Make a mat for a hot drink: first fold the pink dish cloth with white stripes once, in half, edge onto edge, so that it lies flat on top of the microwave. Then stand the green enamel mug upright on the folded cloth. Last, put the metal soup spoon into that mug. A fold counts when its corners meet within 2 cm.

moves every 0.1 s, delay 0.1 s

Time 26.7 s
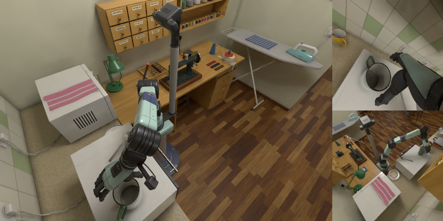C550 R462648282500600500412500452096t515475616i521619616m504619618r488620614l472616593e478629388

R504523495
R501521499
R501516500
R500513500
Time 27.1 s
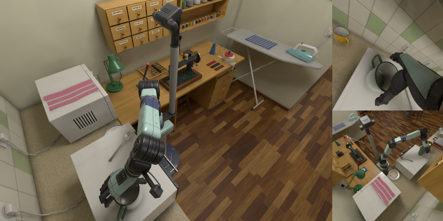C550 R463655281500600500412500452096t515475616i521619616m504619618r488620614l472616593e479628389

hold
hold
R500501500
hold
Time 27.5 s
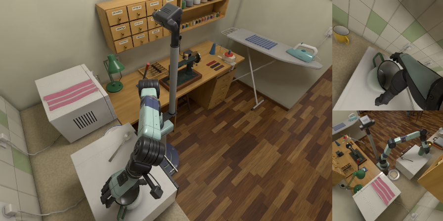C550 R463657281500600500412500452096t515475616i521619616m504619618r488620614l472616593e478628389

hold
Rt500508505i500488507m500488507r500487508l500489509
Rt500513507i500487508
Ri500487507m500488506r500487505l501489507
Rt500511504i500487503m500488502r500487501l501489506
Rt500512502i500488502m500489501r500488500l500493504
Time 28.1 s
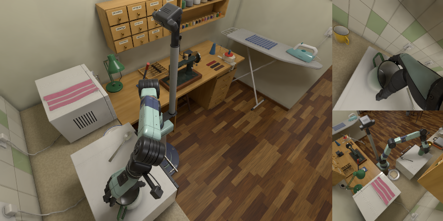C550 R463657281500600500412500452096t515487623i521605624m504606625r488605621l472603603e478628390

Rt500499500i500501500m500495500r500495500
Rt500506501i500498501m500502500
Rt500515503i499490502m500500501
Rt501527504i499484503m500497501
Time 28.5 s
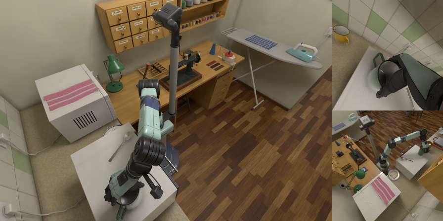C550 R463657281500600500412500452096t515488623i521602625m504599625r488597621l472598606e478628389

hold
Rt500523502i499481501m500492499r500496500l501497501
Rt500519502i499480501m500491499
Rt500519502m500491500r500495501
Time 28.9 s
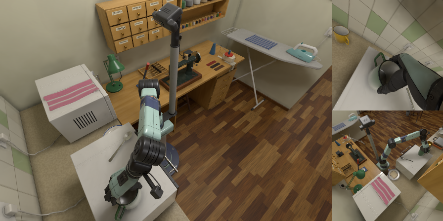C550 R463657281500600500412500452084t515499626i521597626m504598626r488596621l472596607e478628389

Rt500520502i499485501r500495501
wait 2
R500495501
R499489502
R498481503
R496474505t499520502m501492500r501497500
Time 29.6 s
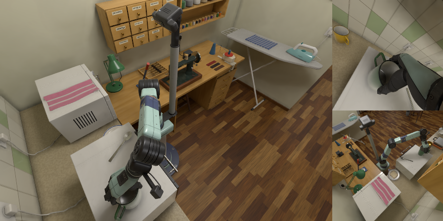C550 R463655281500600500412500452083t516498625i521595625m503597626r487595622l473595607e478628389

R491466510
R485463519
R475468532
R467478543500499500500
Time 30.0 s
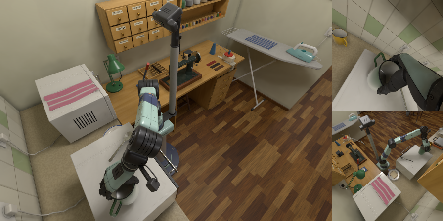C550 R459644285500600500412500452083t515498625i521595625m504597626r488595622l473595607e477627391

R460487551
R459493553
R458496555
R458497555
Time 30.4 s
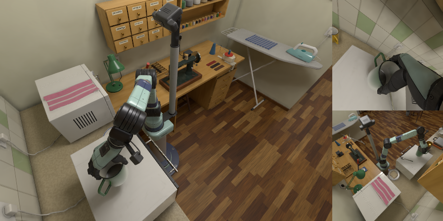C550 R447640302500600500413500451083t515498625i521595625m504597626r488595622l473595607e474621410

R457497555
R457497555
R457497555500499500500
R457497555t498519502
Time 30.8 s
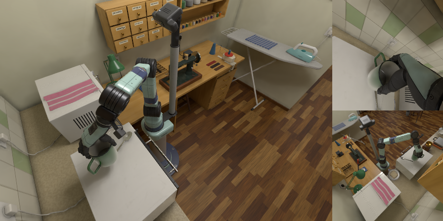C550 R434639318500600500413500451083t515498625i521595625m504597626r488595622l473595607e474619424

R457497555
R457497555
R457497555
R457497554
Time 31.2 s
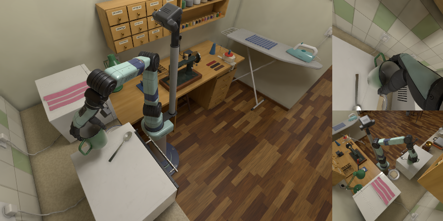C550 R418638339500600500413500450084t514497625i521595625m504597626r488595622l473595607e477619440

R458498554
R458498555
R457499555t501519502m501492500
R457500555e505503514
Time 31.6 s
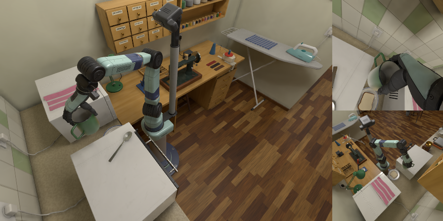C550 R403638358500600500413500450084t514497625i521595625m504597626r488595622l473595607e480620447

R457500555500499501500
R458500555
R457500555
R457500555
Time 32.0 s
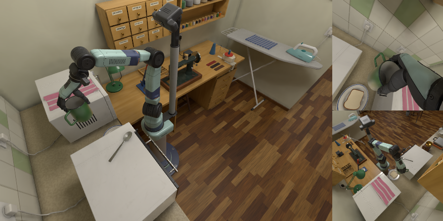C550 R391638374500600500414500450083t515498625i521595625m504597626r488595622l473595607e481620449

R457500554
R457500555
R458500555
R457499555
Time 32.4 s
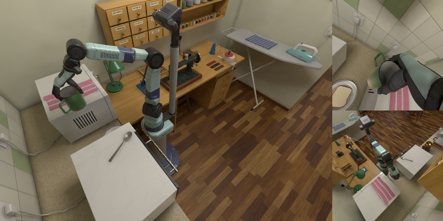C550 R374638395500600500414500449083t515498625i521595625m504597626r488595622l473595607e480619443

R458499554501499500500
R458500553
R461501550
R465503545500500501500
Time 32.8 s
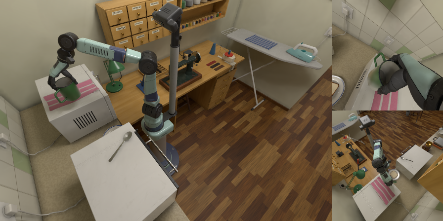C550 R360638414501600500414501449083t515498625i521595625m504597626r488595622l473595607e470619424

R470508538
R476513531e465508481
R482517522
R487517516
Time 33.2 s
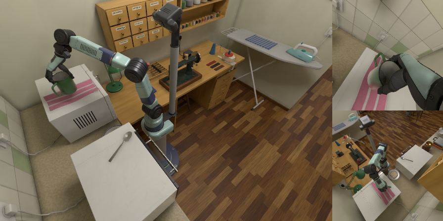C550 R351640426500600500414500449083t515498625i521595625m504597626r488595622l473595607e459621417

R492515511
R495512507
R497508504
Rt500518502i498485501m502491500r500496501
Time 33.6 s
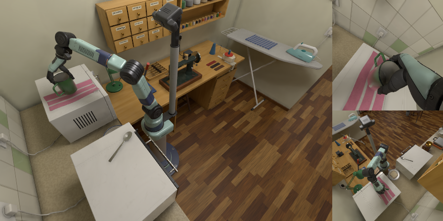C550 R348646430500600500414500449083t515498625i521595625m504597626r488595622l473595607e455622415

hold
hold
R500508499
R500515499t500518502r501498500
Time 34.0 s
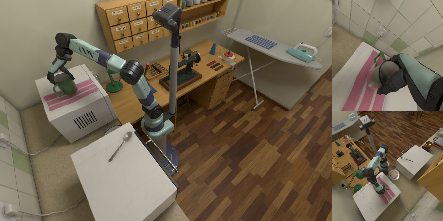C550 R347647431500600500414500449083t515498625i521595625m504597626r487595622l473595607e455622415

R500518500
R500516500
R500511501
R501507500
